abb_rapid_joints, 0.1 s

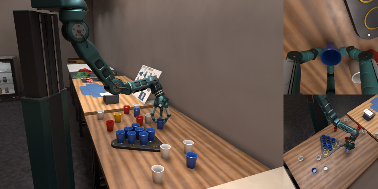R joints -47 28 67 -38 -83 -107, 454 303 837, 0 0 -100, -91 42 0, 45, tips 0 -30 152, 27 16 152, -26 15 152. Torso joints 730. Base. Camera 621 -944 1352, -22 94 -27, 97 23 1
MoveAbsJ [-46.9,27.9,67.3,-37.8,-82.6,-107.4], vmax, fine, tool0;
g_MoveTo 44.8;
Set_thumb [0.0,-30.2,152.0];
Set_index [27.3,15.8,152.1];
Set_middle [-26.3,15.2,151.8];
Set_torso [730.1];
Set_base [0.0,0.0,0.0];

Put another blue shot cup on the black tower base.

MoveAbsJ [-46.9,27.8,69.2,-37.7,-84.0,-108.5], vmax, fine, tool0;
g_MoveTo 28.8;
Set_thumb [0.0,-23.7,150.4];
Set_index [17.8,10.0,149.4];
Set_middle [-18.0,10.6,149.3];
Set_base [0.1,0.0,0.0];
